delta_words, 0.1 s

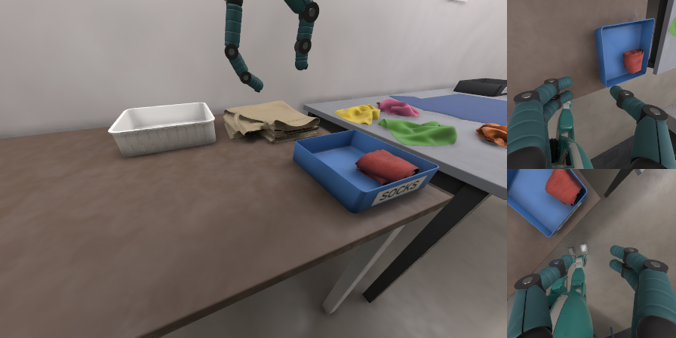R 355 -24 172, -1 100 0, 94 1 -33, 55, tips 0 -37 145, 12 35 147, -12 35 147. L 35 23 291, 35 93 6, 92 -36 13, 55, tips 0 36 146, 12 -35 146, -12 -35 146. Base. Head 8 35. Camera 258, 0 57 82, 100 0 0

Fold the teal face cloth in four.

R right 0 tipaway 0 open 1t500500500i500500500m500500500 L left 45 up 8 near 3 tipnear 1 cw 2 tipleft 3 open 1t500500500i500501500m500500500 B500500500
